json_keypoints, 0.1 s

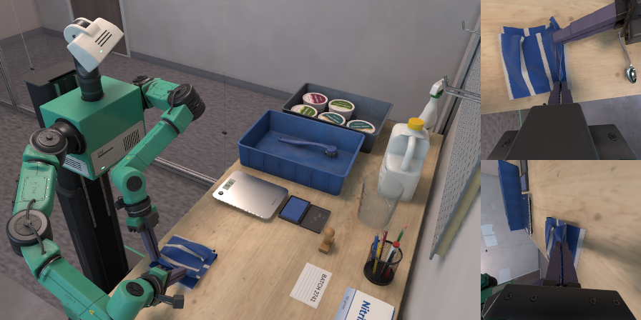R 501 -198 940, -4 83 -56, 0 -56 -83, 2. L 405 -189 941, 34 -13 -93, 0 -99 14, 3. Camera 936 -700 1807, -38 71 -60, 87 49 3
{"right": {"points": [505.8, -297.5, 1006.9, 501.1, -191.9, 948.9, 501.0, -204.4, 930.4]}, "left": {"points": [363.8, -172.8, 1052.6, 404.5, -200.1, 942.4, 404.6, -177.2, 939.2]}}

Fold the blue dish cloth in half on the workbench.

{"right": {"points": [505.5, -294.7, 1009.1, 501.1, -190.3, 949.3, 501.1, -201.6, 932.9]}, "left": {"points": [363.8, -171.0, 1054.5, 404.3, -198.4, 944.3, 404.5, -175.4, 941.1]}}
